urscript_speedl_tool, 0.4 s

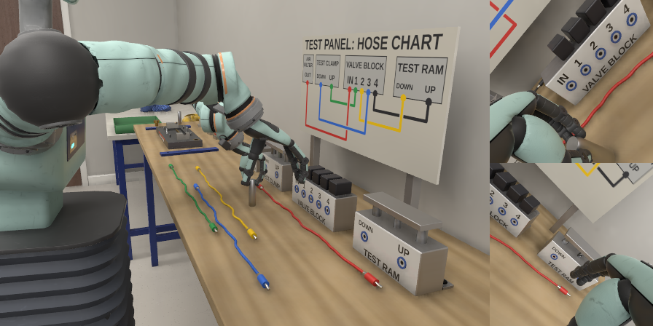R 50 219 670, 0 100 0, 98 0 19, 81, tips 13 -10 103, 20 89 104, 6 90 105. L 21 340 1012, 0 100 0, -94 0 -33, 12, tips 13 -25 104, 20 -49 105, 5 -52 105. Base. Camera 411, 0 27 96, 100 0 0

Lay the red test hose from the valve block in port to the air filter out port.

speedl(in_tool([0.000, 0.000, 0.000, 0.00, 0.00, 0.00]), a=5) # right
rq_move(0) # right
set_thumb([0.000, 0.000, 0.000]) # right
set_index([0.000, 0.000, 0.000]) # right
set_middle([0.000, 0.000, 0.000]) # right
speedl(in_tool([-0.069, -0.046, -0.012, 0.00, 0.00, 0.00]), a=5) # left
rq_move(255) # left
set_thumb([0.000, -0.005, -0.004]) # left
set_index([-0.001, 0.003, -0.001]) # left
set_middle([-0.002, 0.006, -0.002]) # left
set_base([0.000, 0.000, 0.000])
